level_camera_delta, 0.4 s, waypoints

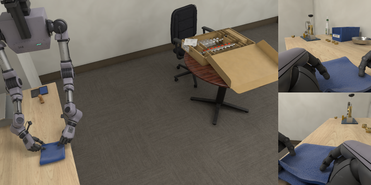R -715 1297 979, 63 77 12, 33 -12 -94, 19, tips 15 23 124, 23 71 125, 5 44 74, -11 40 66, -27 37 60. L -599 1286 998, -56 76 -32, -19 25 95, 18, tips 15 -23 124, 22 -69 126, 5 -44 75, -11 -40 66, -27 -37 59. Base. Camera 1322, -3 65 76, 100 4 0

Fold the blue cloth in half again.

R500500500500500500492t500506500i500494500m500500500r500500500l499500500 L500500499500500500491t500494500i500508500m500500500r500500500l500500500
